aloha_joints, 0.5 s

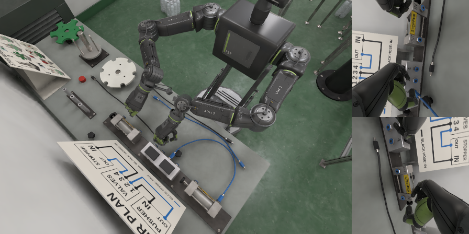R joints 84 40 -79 95 41 -80 19, 615 -233 110, 22 -53 -82, 91 41 -2, 14, tips 17 26 106, 17 68 108, 6 43 74, -10 41 66, -21 39 60. L joints 89 9 -90 76 43 -74 27, 633 11 84, 31 47 -83, -82 57 2, 14, tips 18 -27 106, 17 -68 108, 6 -43 74, -10 -40 66, -21 -39 59. Torso joints 329. Base. Camera 749 201 885, -28 -28 -92, -66 75 -3
[1.546, 0.164, -1.565, 1.321, 0.745, -1.293, 0.466, 0.15, 0.018, -0.027, 0.106, 0.017, -0.068, 0.108, 0.006, -0.043, 0.074, -0.010, -0.040, 0.066, -0.021, -0.039, 0.059, 1.471, 0.697, -1.380, 1.663, 0.721, -1.388, 0.336, 0.15, 0.017, 0.026, 0.106, 0.017, 0.068, 0.108, 0.006, 0.043, 0.074, -0.010, 0.041, 0.066, -0.021, 0.039, 0.060, 0.329, 0.000, 0.000, 0.000]

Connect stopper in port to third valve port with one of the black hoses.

[1.473, -0.051, -1.591, 1.102, 0.660, -1.333, 0.606, 0.15, 0.018, -0.026, 0.106, 0.017, -0.068, 0.108, 0.006, -0.043, 0.074, -0.010, -0.040, 0.066, -0.022, -0.039, 0.059, 1.390, 0.818, -1.386, 1.620, 0.634, -1.423, 0.518, 0.15, 0.017, 0.026, 0.106, 0.017, 0.068, 0.108, 0.006, 0.043, 0.074, -0.010, 0.041, 0.066, -0.021, 0.039, 0.060, 0.329, 0.000, 0.000, 0.000]
